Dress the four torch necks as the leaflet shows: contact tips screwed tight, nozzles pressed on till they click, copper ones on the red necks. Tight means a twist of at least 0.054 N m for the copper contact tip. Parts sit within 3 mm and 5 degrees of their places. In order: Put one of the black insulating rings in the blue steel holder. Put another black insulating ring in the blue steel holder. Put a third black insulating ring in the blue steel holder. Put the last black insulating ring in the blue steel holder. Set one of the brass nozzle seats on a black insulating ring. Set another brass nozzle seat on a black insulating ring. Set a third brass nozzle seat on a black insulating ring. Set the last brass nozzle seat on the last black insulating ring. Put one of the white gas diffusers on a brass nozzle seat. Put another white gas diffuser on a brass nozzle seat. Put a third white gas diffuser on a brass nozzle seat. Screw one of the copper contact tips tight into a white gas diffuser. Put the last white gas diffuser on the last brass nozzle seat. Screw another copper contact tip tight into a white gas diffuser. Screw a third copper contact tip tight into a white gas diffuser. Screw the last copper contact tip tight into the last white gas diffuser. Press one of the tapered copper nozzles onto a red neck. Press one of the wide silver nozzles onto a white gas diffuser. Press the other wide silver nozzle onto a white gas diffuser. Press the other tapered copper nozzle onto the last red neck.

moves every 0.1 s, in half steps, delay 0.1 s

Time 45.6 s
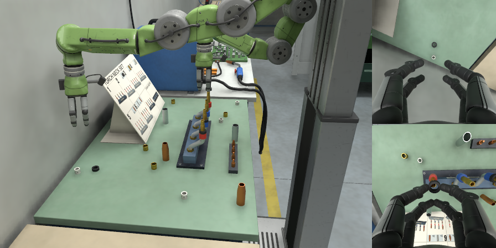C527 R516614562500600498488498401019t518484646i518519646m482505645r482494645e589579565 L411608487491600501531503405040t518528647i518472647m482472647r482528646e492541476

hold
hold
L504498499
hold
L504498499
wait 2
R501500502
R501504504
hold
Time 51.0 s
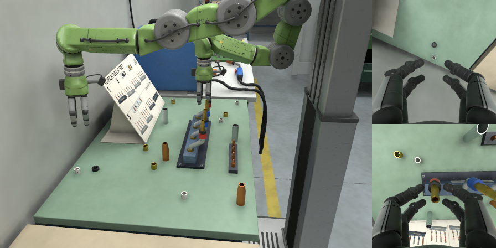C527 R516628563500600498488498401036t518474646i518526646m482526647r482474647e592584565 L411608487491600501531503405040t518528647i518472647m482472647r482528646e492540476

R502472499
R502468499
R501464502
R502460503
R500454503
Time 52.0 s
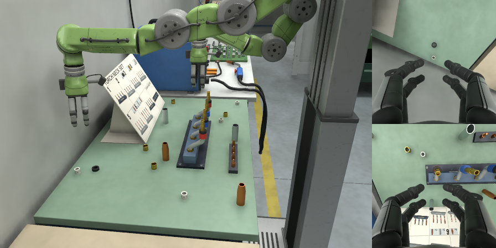C527 R508610567499600498488498401036t518474646i518526646m482526647r482474647e581577564 L412608487491600501531503405040t518528647i518472647m482472647r482528646e492540476

R437496536501500509500
R436494545502500510500
R443494554502500513500
R450494561502500513500
R459498570502500513500
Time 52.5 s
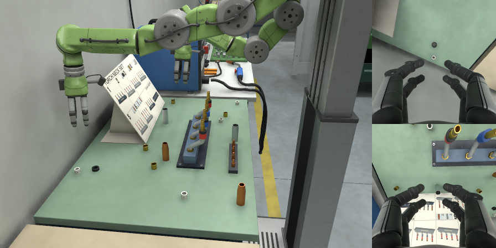C527 R491609580490600499488498401036t518474646i518526646m482526647r482474647e567579567 L411608487491600501531503405040t518528647i518472647m482472647r482528646e492540476

R467500579503500515500
R476500580503500515500
R483498580505500514500
R488496577504500512500
R490498573504500512500
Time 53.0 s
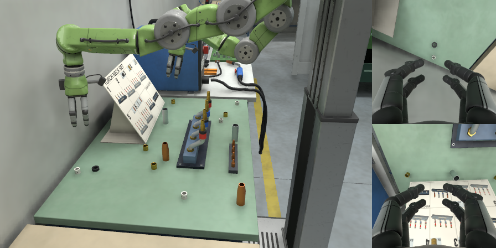C527 R483609602479598501489498401036t518474646i518526646m482526647r482474647e561580573 L411608487491600501531503405040t518528647i518472647m482472647r482528646e492540476

R492498566502502510500
R493496561503502508500
R490496556502500506500
R489496551502500506500
R492494547
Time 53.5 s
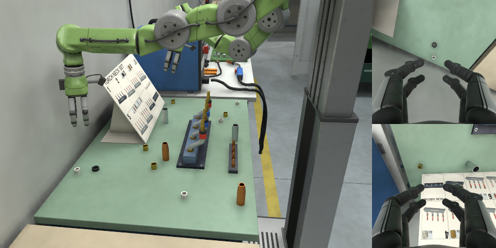C527 R479609618472596502488498401036t518474646i518526646m482526647r482474647e557580579 L411608487491600501531503405040t518528647i518472647m482472647r482528646e492540476

R493494542
R492496535501500502500
R495496531
R497496527
R497498524
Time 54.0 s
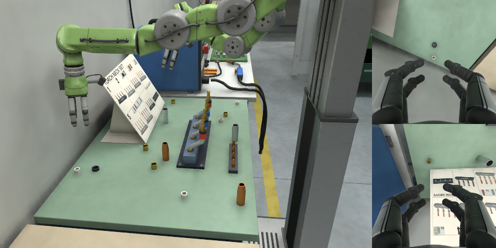C527 R477608628471596502488498401036t518474646i518526646m482526647r482474647e553578584 L411608487491600501531503405040t518528647i518472647m482472647r482528646e492540476

R498498518
R499496513
R502496506
R503498500
hold
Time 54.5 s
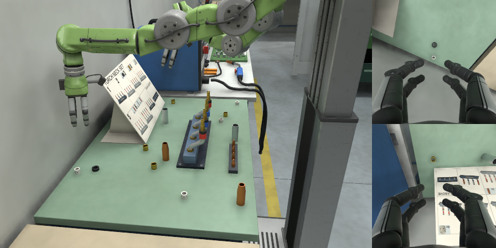C527 R476608632471596502488499401036t518474646i518526646m482526647r482474647e552577586 L411608487491600500531503405040t518528647i518472647m482472647r482528646e492540476

hold
R502500499 L503500498
R502510499e497510502 L503510498e497506502
R502522499e497524502 L506522498e498522501
R502534499e497534502 L506534498e498532501
R502542499e498538501 L503542498e496534501
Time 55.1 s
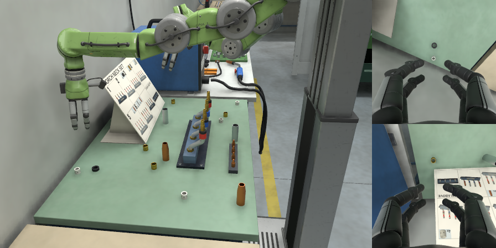C527 R476613632471596502488499401036t518474646i518526646m482526647r482474647e552581586 L412613487491600500531503405040t518528647i518472647m482472647r482528646e492545476

R502548499e499542498 L502548499e494536502
R502546499e498544501 L503548498e496538501
R503542498e498544501 L504540499e497540502
R503542498e498542501 L504540499e497540502
R503542498e497542502 L504542499e497538502
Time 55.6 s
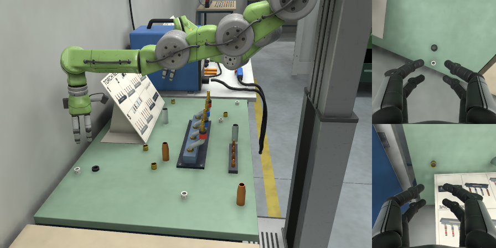C527 R476626632471596502488499401036t518474646i518526646m482526647r482474647e552593586 L411626487491600500531503405040t518528647i518472647m482472647r482528646e492557476

R502540499e497542502 L503540498e497538502
R502540499e497542502 L503538498e498540501
R502540499e497542502 L503538498e498538501
R502540499e497542502 L504540499e497538502
R502540499e497542502 L504542499e497540502
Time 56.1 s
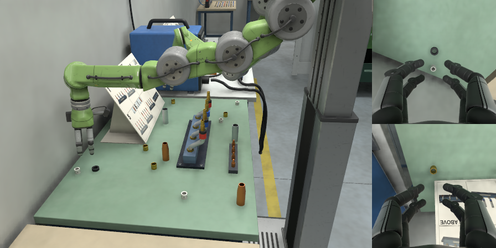C527 R476638632471596502488499401036t518474646i518526646m482526647r482474647e552605586 L411638487491600500531503405040t518528647i518472647m482472647r482528646e492568476

R502542499e497542502 L503540498e497540502
R502542499e497544502 L503540498e498540501
R502538499e497544502 L503538498e498540501
R502530499e495540503 L506532498e498540501
R502520499e495528503 L504520499e498528501
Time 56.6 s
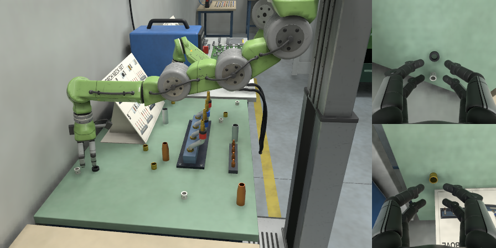C527 R476649632471596502488499401036t518474646i518526646m482526647r482474647e552617586 L411649487491600501531503405040t518528647i518472647m482472647r482528646e492581476

L503508498
hold
hold
hold
hold
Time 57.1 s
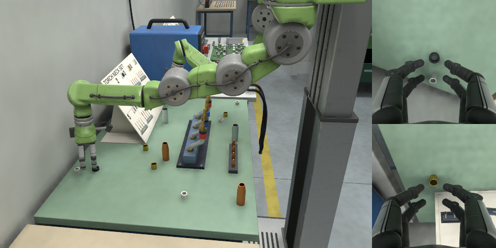C527 R476650632471596502488499401036t518474646i518526646m482526647r482474647e552619586 L411650487491600501531503405040t518528647i518472647m482472647r482528646e492582476

R502504499 L504504499
R502508499 L504508499
R502508499 L506508498
R504508499 L506508498
R504510499 L506512498
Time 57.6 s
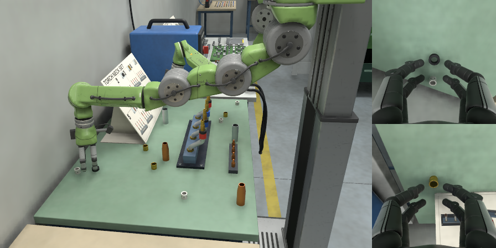C527 R476652632471596502488499401036t518474646i518526646m482526647r482474647e552619586 L412652487491600500531503405040t518528647i518472647m482472647r482528646e492583476

R502510499 L504514499
R500510497 L503514500
R500508497 L502510499
R503506498 L503508498
R504506499 L505506497
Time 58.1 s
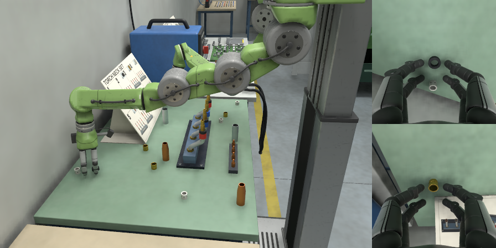C527 R476655631471596502488499401036t518474646i518526646m482526647r482474647e553620586 L412656487491600500531503405040t518528647i518472647m482472647r482528646e491582476

hold
hold
hold
Rt500505500i500495500m500495500r500505500 Lt500495500i500505500m500505500r500495500
R500498497
Rm500495500r500505500 Lt500495500
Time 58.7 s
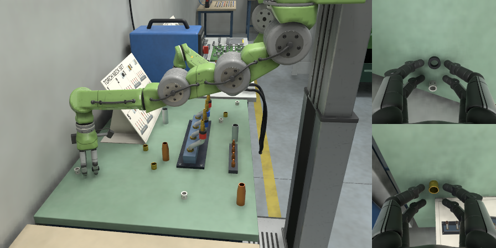C527 R476656632471596502488499401030t518477646i518523646m482523647r482477647e553620585 L412656487491600501531504405034t518525647i518474647m482475647r482525646e491582476

Rt500505500i500495500m500494500r500505500 Lt500495500i500505500m500505500r500495500
Ri500495500m500495500r500505500 Lt500495500i500505500m500505500r500495500
Rt500504500m500494500r500505500 Lt500495500i500505500m500505500
Rt500504500i500495500m500494500r500506500 Lt500495500i500505500m500505500r500495500
Rt500504500i500495500m500494500r500506500 Lt500495500i500505500m500505500r500495500
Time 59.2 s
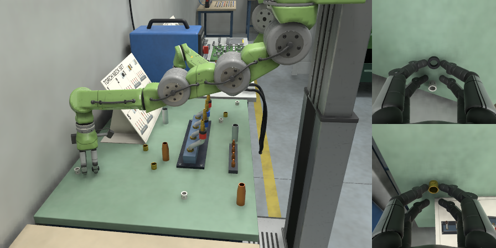C527 R476656631471596502488499401018t518483646i518517647m482515647r482484647e553620585 L412656487491600501531503405023t518519647i518480647m482482647r482519646e491582476

Rt500502500i500495500m500494500r500506500 Lt501500500i500501500m500505500r500495500
Rt500499500i500501500m500494500r500506500 Lt500500499m500505500r500495500
Rm500494500r500506500 Li500500499m500505500r500495500
Rm500494500r500506500 Lm500505500r500495500
Rt500503499i500496499m500497499r500503499 Lm500505500r500495500
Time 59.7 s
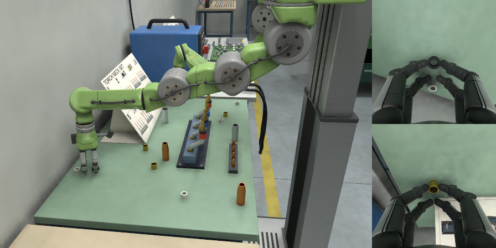C527 R476656631471596502488499401019t518482647i518517647m482507647r482492647e553620585 L412656487491600501531503405023t518519646i518480646m482489647r482511647e491582476

Rt500508498i500489497m500492496r500508496 Lt500501500m500505500r500495500
Rt500512496i500482494m500486492r500514492 Li500499500m500505500r500495500
R502496499t500513495i500481492m500484491r500516491 L504500499t500499500i500502500m500502499r500498499
R502488499r500515492e498488501 L504490499t500494498i500508498m500507496r500493496e498488501
R502474499e498476501 L504476499t500490497i500514496m500513493r500487493e498474501
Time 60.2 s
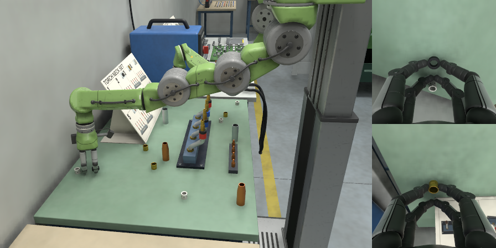C527 R476655631471596502488499401014t518485647i518515647m482505646r482494646e553619585 L412656487491600500531503405022t518519646i518480646m482493646r482507646e491582476

R502462499e498464501 L503462498t500489496i500516494m500515492r500485492e498460501
R503452498i500483493e497456502 L506452498t500489496e498456501
R503444498e495452503 L506444498e500454500
R502446499e495452503 L506446498e498452501
R502450499e497452502 L505450497e498450501
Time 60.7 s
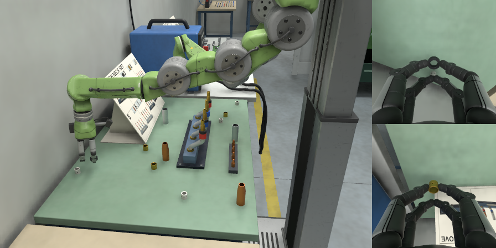C527 R476642631471596502488499401014t518485647i518515647m482505646r482494646e553608586 L412643487491600501531503405020t518517646i518482646m482495645r482506645e492571476

R502452499e497452502 L503452498e497448502
R502454499e497454502 L503454498500498500500e497450502
R502456499e497456502 L504456499e497452502
R502458499e497458502 L506456498e497454502
R502456499e497456502 L504454499e498454501
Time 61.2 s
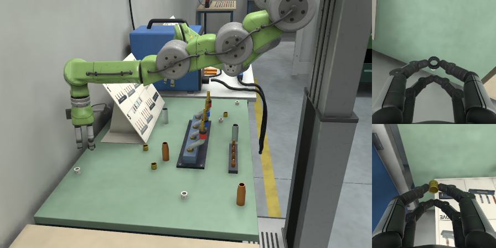C527 R476630631471596502488499401014t518485647i518515647m482505646r482494646e553596586 L412631487491600500532503405020t518517646i518482646m482495645r482506645e492559476

R502456499e498456501 L503456498e496452501
R502458499e498458501 L503456498e496452501
R503458498e497460502 L506458498e498454501
R503458498e497458502 L506458498e498454501
R502460499e497456500 L505462497e496452501
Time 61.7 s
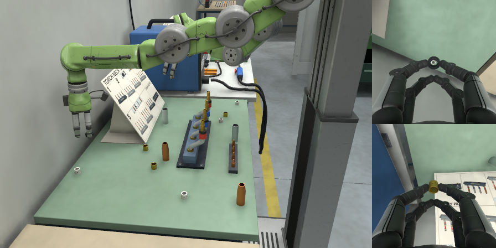C527 R476619631471596502488499401014t518485647i518515647m482505646r482494646e553584586 L412620487491600500532503405020t518517646i518482646m482495645r482506645e492548476

R502468499e499460498 L503468498e494452502
R502480499e497474500 L504480499e494466502
hold
hold
L503496498
